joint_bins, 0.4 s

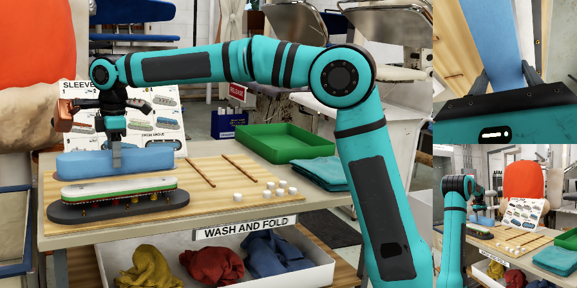R joints -15 16 83 0 81 -44, 797 199 129, 0 0 -100, -86 50 0, 67. Base. Camera -37 863 490, 58 -76 -29, -79 -61 4

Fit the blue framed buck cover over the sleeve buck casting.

122 121 141 128 122 134 132 128 128 128
